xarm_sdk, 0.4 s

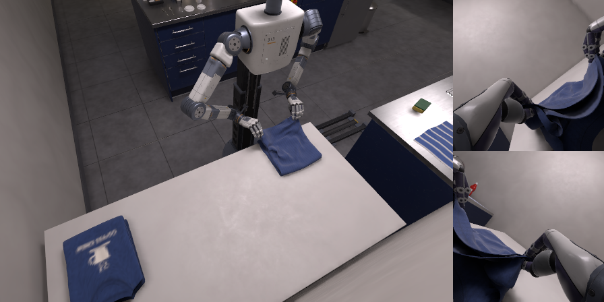R 284 -125 97, 69 31 -65, 59 26 76, 2, tips 15 34 126, 21 49 125, 3 51 126, -12 47 122, -28 49 110. L 263 114 102, 72 -26 -64, -61 22 -76, 0, tips 14 -38 125, 20 -52 126, 4 -50 125, -13 -47 122, -28 -49 109. Base. Camera 1020 -689 1183, -53 25 -81, 43 90 0
right.set_servo_cartesian([284.5, -124.8, 96.8, 130.4, -0.1, 114.1])
right.set_gripper_position(15)
right.move_thumb(14.8, 33.8, 125.6)
right.move_index(20.8, 49.4, 125.2)
right.move_middle(3.0, 51.5, 125.9)
right.move_ring(-12.4, 46.8, 122.0)
right.move_little(-27.8, 49.3, 109.5)
left.set_servo_cartesian([263.3, 113.8, 101.6, -130.1, -0.1, -109.9])
left.set_gripper_position(0)
left.move_thumb(13.9, -38.4, 125.3)
left.move_index(20.0, -51.9, 126.0)
left.move_middle(3.5, -49.8, 125.1)
left.move_ring(-12.6, -46.6, 122.0)
left.move_little(-27.8, -48.7, 109.5)
base.move(0.0, 0.0, 0.0)

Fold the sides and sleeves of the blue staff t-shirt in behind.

right.set_servo_cartesian([302.3, -122.0, 144.6, 132.3, -1.0, 114.0])
right.set_gripper_position(0)
right.move_thumb(16.6, 55.1, 118.7)
right.move_index(20.3, 39.9, 121.3)
right.move_middle(3.9, 46.6, 123.3)
right.move_ring(-12.4, 47.6, 122.1)
right.move_little(-27.8, 49.7, 109.5)
left.set_servo_cartesian([285.5, 118.3, 148.3, -132.9, -1.3, -109.5])
left.move_thumb(16.9, -57.3, 118.7)
left.move_index(19.5, -40.3, 122.0)
left.move_middle(4.1, -46.5, 123.2)
left.move_ring(-12.6, -46.5, 122.0)
left.move_little(-27.6, -49.1, 109.4)
